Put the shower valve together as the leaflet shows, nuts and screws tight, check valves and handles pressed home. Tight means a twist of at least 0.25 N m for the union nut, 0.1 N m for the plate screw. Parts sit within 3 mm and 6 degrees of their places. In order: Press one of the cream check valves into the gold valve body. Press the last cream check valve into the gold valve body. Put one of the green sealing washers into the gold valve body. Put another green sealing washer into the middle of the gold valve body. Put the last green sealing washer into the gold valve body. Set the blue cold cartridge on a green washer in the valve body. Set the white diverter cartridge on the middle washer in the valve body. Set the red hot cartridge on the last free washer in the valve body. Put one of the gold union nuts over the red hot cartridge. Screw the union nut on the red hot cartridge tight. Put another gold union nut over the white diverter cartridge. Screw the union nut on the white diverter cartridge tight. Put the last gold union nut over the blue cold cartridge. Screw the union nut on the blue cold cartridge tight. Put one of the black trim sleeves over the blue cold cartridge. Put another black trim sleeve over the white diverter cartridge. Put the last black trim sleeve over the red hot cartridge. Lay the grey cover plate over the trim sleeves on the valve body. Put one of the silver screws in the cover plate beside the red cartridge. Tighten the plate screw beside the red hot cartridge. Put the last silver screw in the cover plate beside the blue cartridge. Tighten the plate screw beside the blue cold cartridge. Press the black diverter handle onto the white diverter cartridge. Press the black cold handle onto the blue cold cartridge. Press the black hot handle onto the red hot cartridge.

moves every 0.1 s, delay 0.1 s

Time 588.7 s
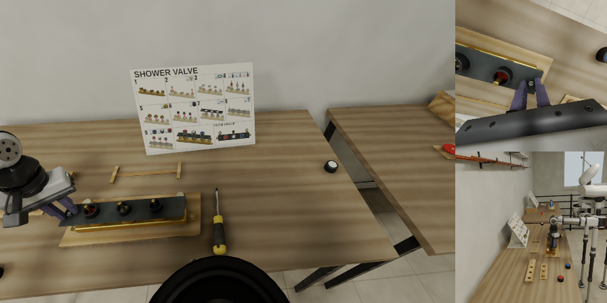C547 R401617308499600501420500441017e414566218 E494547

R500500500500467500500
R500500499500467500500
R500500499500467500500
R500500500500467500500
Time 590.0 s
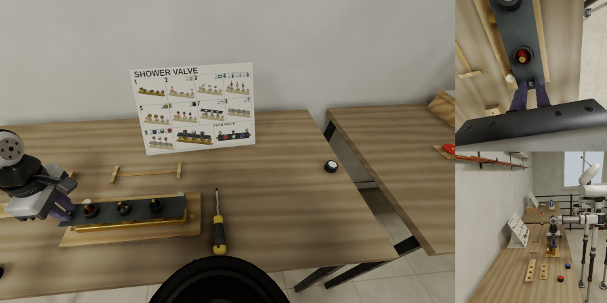C547 R401617307498600500511500401017e415560218 E494547

hold
R500500500500500500483
hold
hold
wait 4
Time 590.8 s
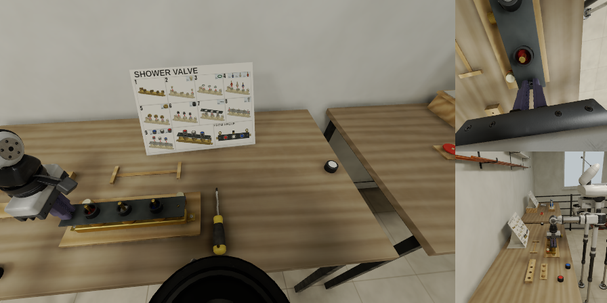C547 R401617307498600500511500401009e415560218 E494547

hold
hold
hold
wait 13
R500500500500506500500
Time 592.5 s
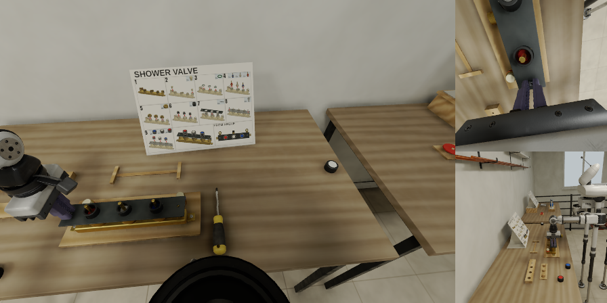C547 R401617307498600500511500401009e415560218 E494547

R500500500500518500500
R500500501500528500500
R500500501500532500500
R500500501500533500500
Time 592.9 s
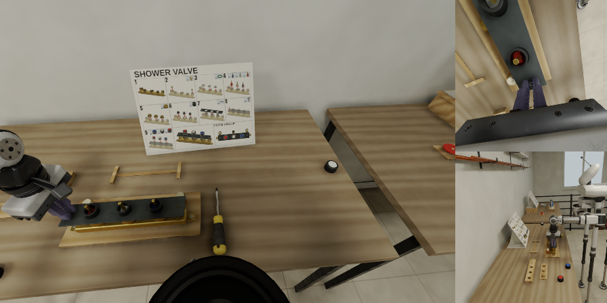C547 R401617307498600500489500401009e415561218 E494547

R500500500500534500500
R500500500500534500500
R500500500500533500500
R500500500500533500500
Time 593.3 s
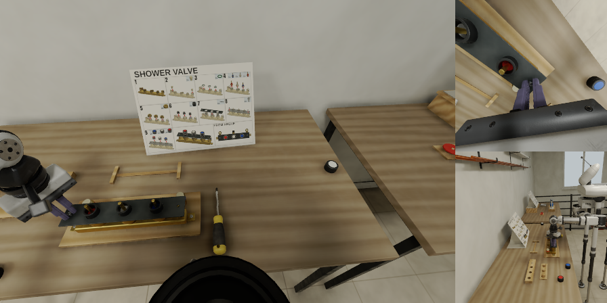C547 R401617307498600501446500416009e415564218 E494547

R500500500500527500500
R500500500500515500500
hold
hold
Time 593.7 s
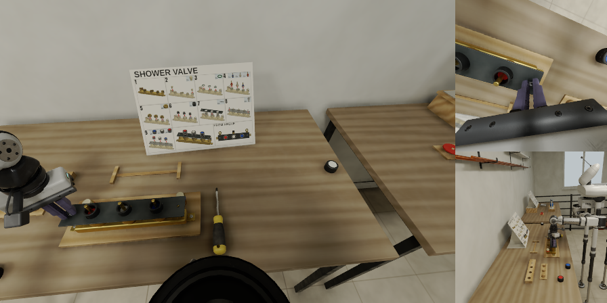C547 R401617307499600501420500440009e414566217 E494547

R500500500500500500514
R500500500500500500508
hold
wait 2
R500500500
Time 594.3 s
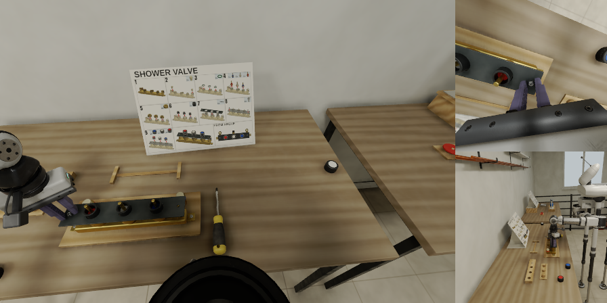C547 R401617307499600501419500441017e414566218 E494547

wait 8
R500500500500500500483
hold
hold
hold
hold
hold
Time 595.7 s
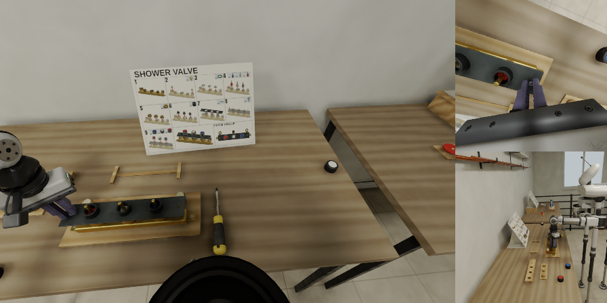C547 R401617307499600501419500441009e414566217 E494547

hold
hold
hold
hold
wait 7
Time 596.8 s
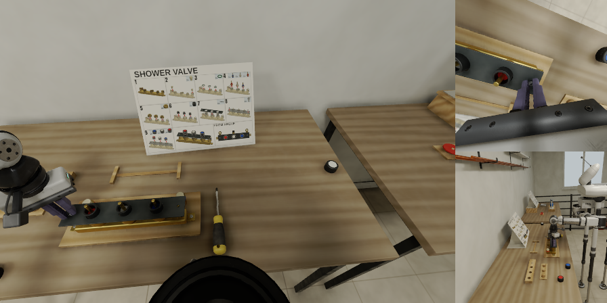C547 R401617307499600501419500441009e414566218 E494547

hold
hold
hold
R500500500500500500514
R500500500500500500507
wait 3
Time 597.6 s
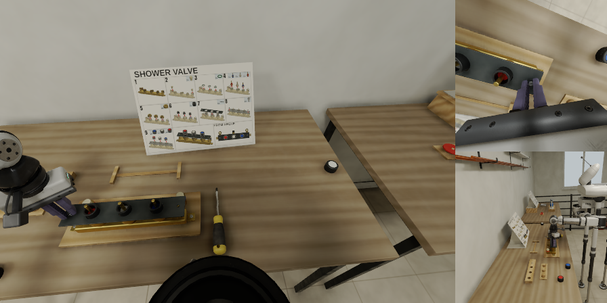C547 R401617307499600501419500441017e414566218 E494547

hold
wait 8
R500500500500494500500
R500500500500482500500
R500500500500472500500
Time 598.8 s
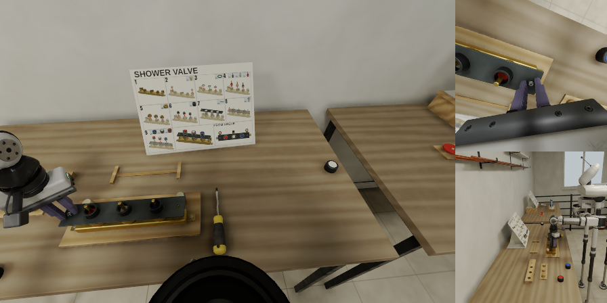C547 R401617307499600501420500440016e414565218 E494547

R500500500500467499500
R500500500501467499500
R500500500501467500500
R500500500500467500500
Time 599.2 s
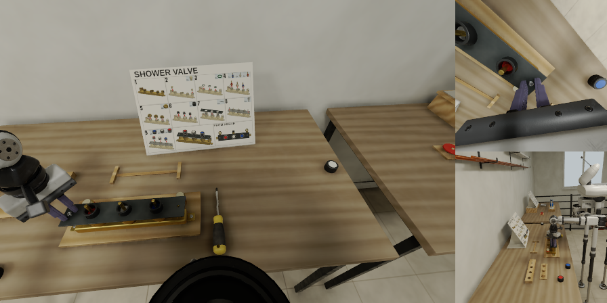C547 R401617308499600501453500412016e415564218 E494547

R500500500500467500500
R500500500501467499500
R500500500501467499500
R500500500500466499500
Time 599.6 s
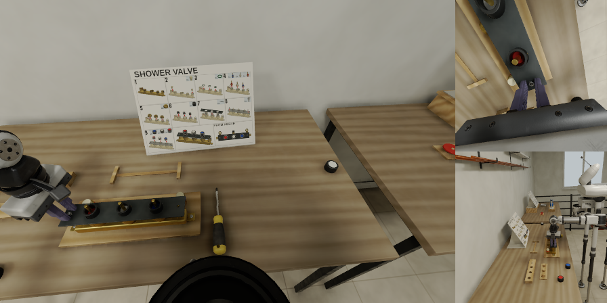C547 R401617308499600501497501400016e415561217 E494547

R500500500500466500500
R500500500500467500500
R500499500501467500500
R500499500501467499500
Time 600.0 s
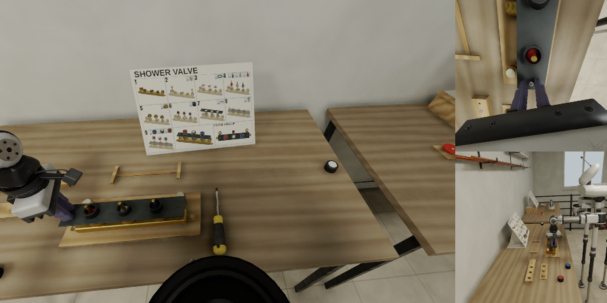C547 R401617307499600501543501410016e416559218 E494547

R500500500500467499500
R499501500500467499500
R500500501500467500500
R500500500500467500500
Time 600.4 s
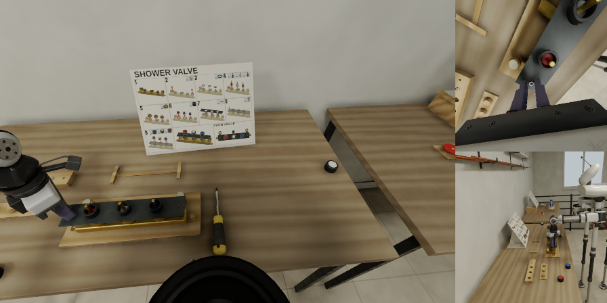C547 R400617308500600501579501438016e416556218 E494547

R501500500500467500500
R500500500501467500500
R500500500501467500500
R500500499500467499500
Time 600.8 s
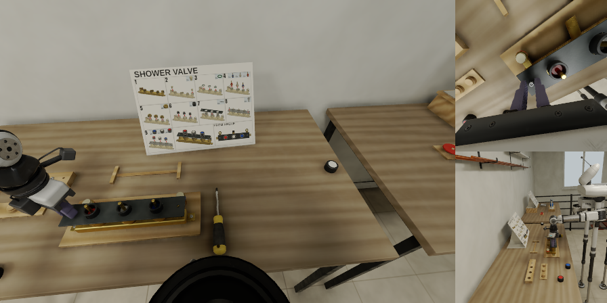C547 R401617308499600501597501474016e417553218 E494547

R500500500500500500500
hold
hold
hold
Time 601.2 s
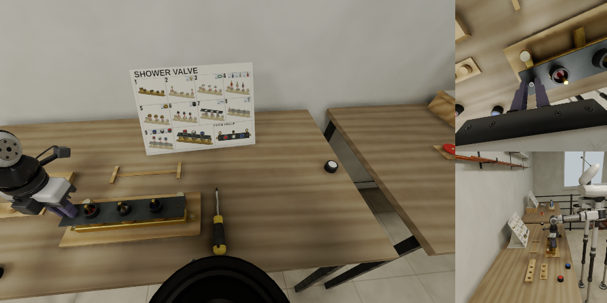C547 R400617308499600501600501492016e417552218 E494547

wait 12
Re498509499
Re494525498
Re491538498
Re491543501
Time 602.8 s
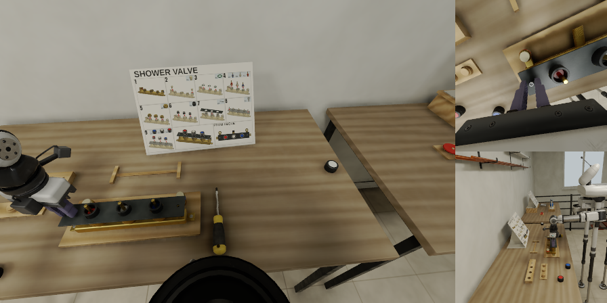C547 R400617308499600501600501491016e416556218 E494547

Re493544503
Re494544506
Re496543508
Re497542511
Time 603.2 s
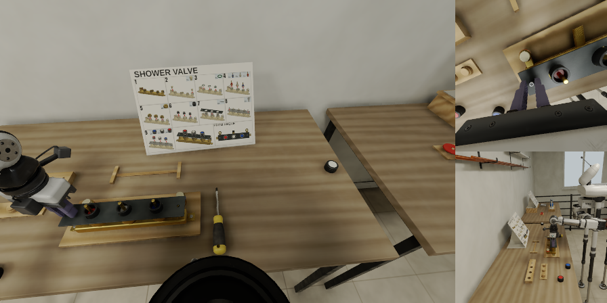C547 R400617308499600501600501491016e413574218 E494547

Re499543512
Re500541515
Re501531513
hold
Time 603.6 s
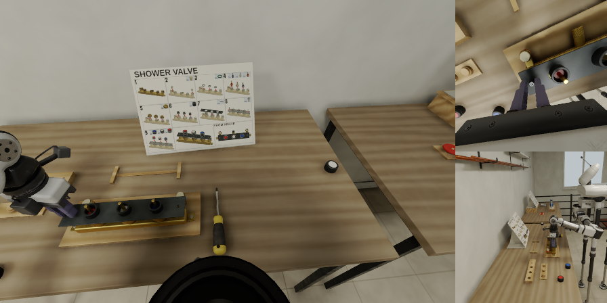C547 R400617307499600501600501492016e413591223 E494547

hold
hold
R500500500500495500500
R500500500500487500500
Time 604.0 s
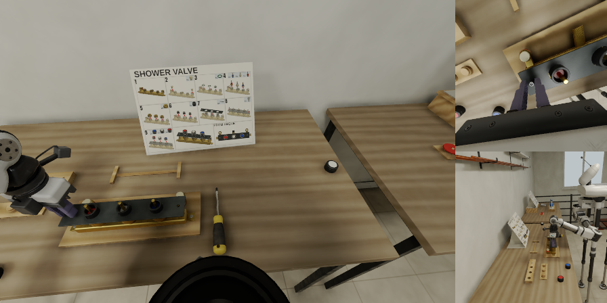C547 R400617308499600501600501492016e413595225 E494547

R500500500500480500500
R500500500500477500500
R500500500500477500500
R500500500500478499500
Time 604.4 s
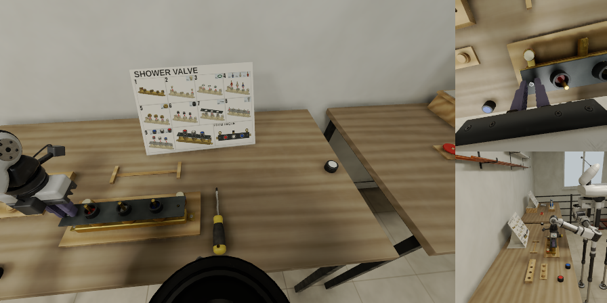C547 R400617308499600501599501515016e413595225 E494547

R501500500501478499500
R501500500501477500500
R500500500500477500500
R500500500500482500500
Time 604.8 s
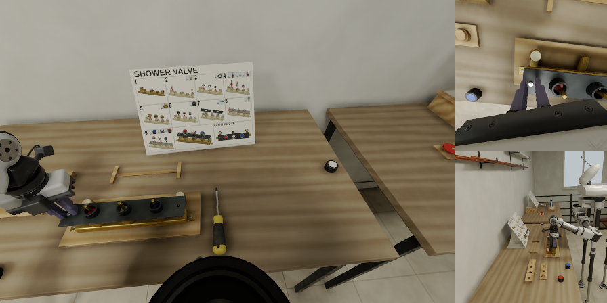C547 R401617307499600501589500545016e413595225 E494547

R500500500500491500500
hold
hold
R500500500500500500500
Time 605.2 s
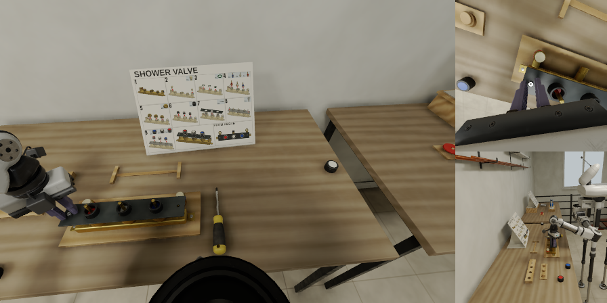C547 R401617307499600501581500559016e413596225 E494547

hold
hold
hold
R500500500500500500484
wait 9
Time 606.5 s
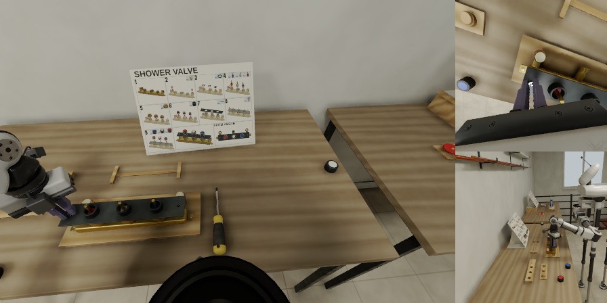C547 R401617307499600501581500559009e413595225 E494547

hold
hold
hold
R500500500
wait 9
R500500500500504500500
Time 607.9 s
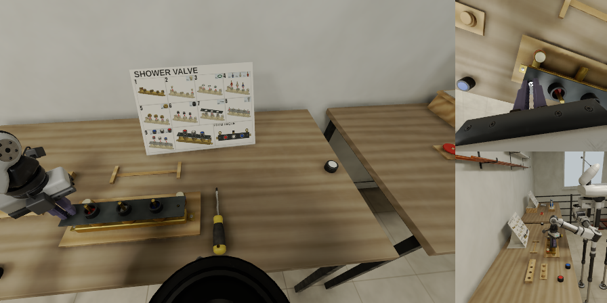C547 R401617307499600501581500559009e413596225 E494547

R500500500500510500500
R500500500500514500500
R500500500500516500500
R500500500500517500500
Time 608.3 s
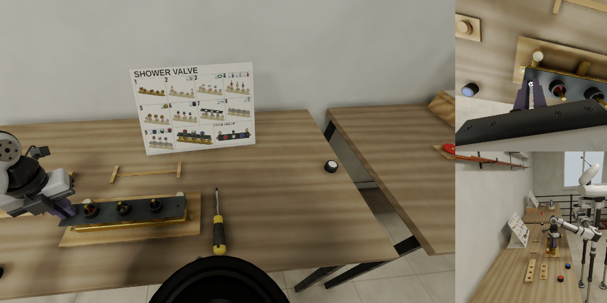C547 R401617307499600501588500547009e413595225 E494547

R500500500500517500500
R500500500500516501500
R499500500499516501500
R499500500499517500500
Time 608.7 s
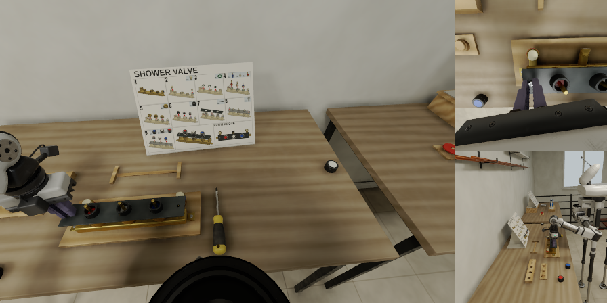C547 R401617307499600501597501526009e413594224 E494547

R499500500500517500500
R500500500500516500500
R500500500500516501500
R500500500500517501500
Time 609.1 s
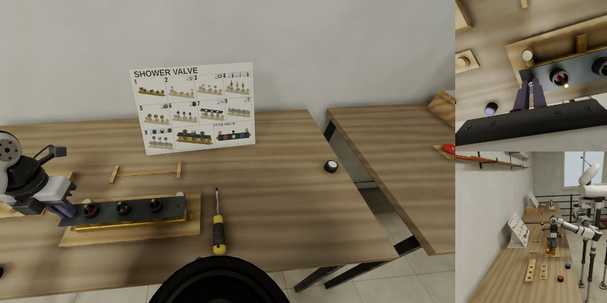C547 R400617307499600501600501503009e413594224 E494547

R500500500500517500500
R500500500500516500500
R500500500500516500500
R500500500500517500500
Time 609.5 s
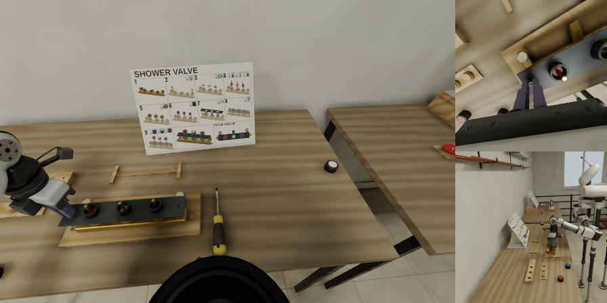C547 R401617307499600501598501482009e413593224 E494547

R500500500500517500500
R500500500500513500500
hold
hold
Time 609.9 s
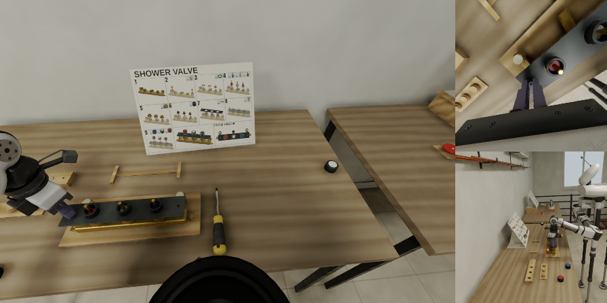C547 R401617307499600501592501460009e413592223 E494547

hold
R500500500500508501500
R500500500500523501500
R500500500499535501500
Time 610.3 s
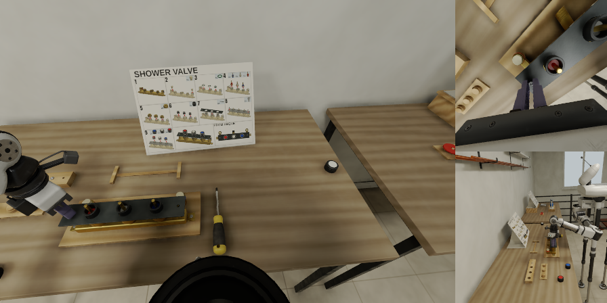C547 R401617307499600501588502453009e413592223 E494547

R500500500499540500500
R500500500499540500500
R500500500500540500500
R500500500500540501500
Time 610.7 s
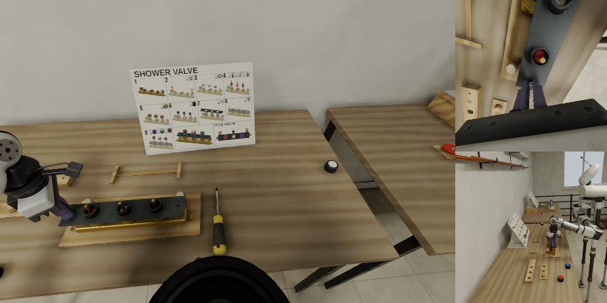C547 R401617307499600501551501414009e413590223 E494547

R500500500500540501500
R500500500499540501500
R500500500499540500500
R500500500499540500500
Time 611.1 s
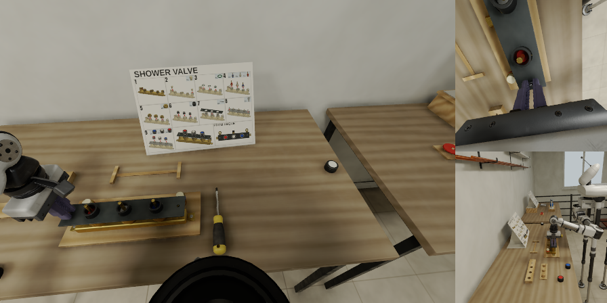C547 R401617307499600501498501400009e413589222 E494547

R500500500500540500500
R500500500500540501500
R500500500500540501500
R500500500499540501500
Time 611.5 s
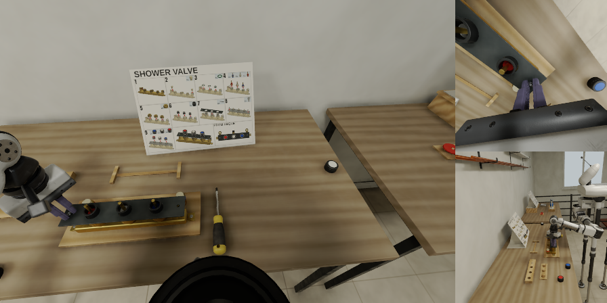C547 R401617307499600502445501416009e413588222 E494547

R500500500499532501500
R500500500500517500500
hold
R500500500500500500500
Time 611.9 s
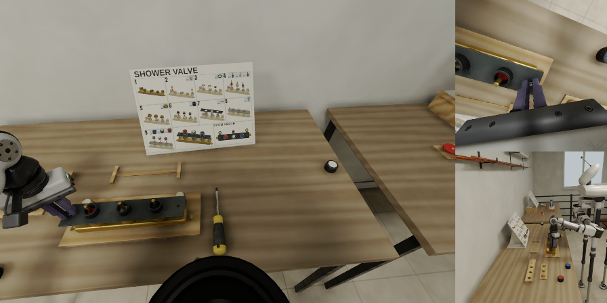C547 R401617307499600502419500441009e413587222 E494547

hold
R500500500500500500514
R500500500500500500507
hold
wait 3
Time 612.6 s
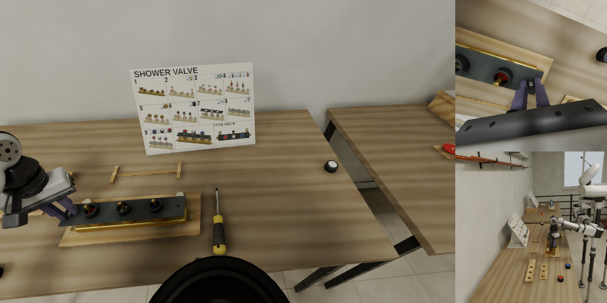C547 R401617307499600501419500441016e413587222 E494547

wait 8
R500500500500493500500
R500500500500481500500
R500500500500471499500
R500500500501467499500
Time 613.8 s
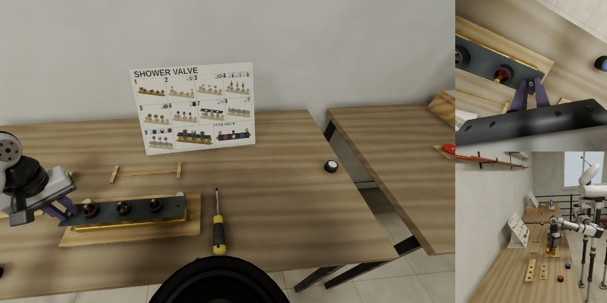C547 R401617307499600501430500429016e413587222 E494547

R500500500501467500500
R500500500500467500500
R500500500500467499500
R500500500500467499500
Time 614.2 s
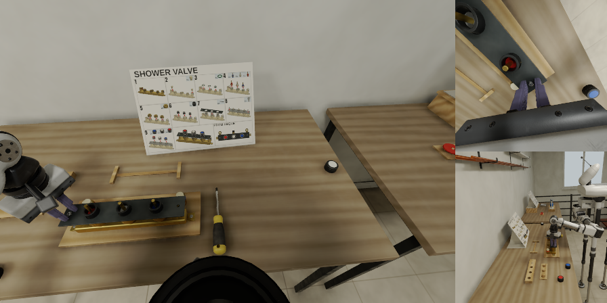C547 R401617307499600501470501405016e413587221 E494547

R500500500501467500500
R500500500500466500500
R500500500500466500500
R500500500500467499500
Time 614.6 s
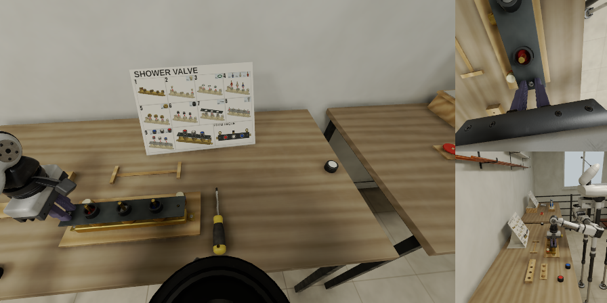C547 R401617307499600501516501401016e413587221 E494547

R500500500501467499500
R500500500501467500500
R500500500500467500500
R500500500500467500500
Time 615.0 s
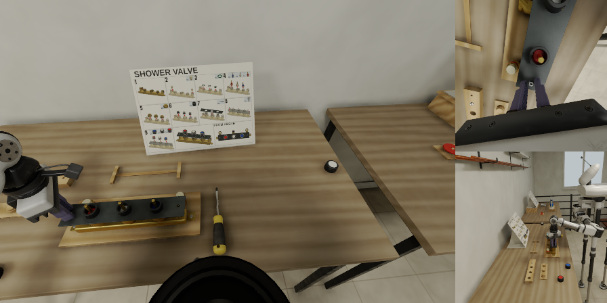C547 R401617307499600501558502419016e413586221 E494547

R500500500501467499500
R500500499501467500500
R500500500500467500500
R500500500500467500500
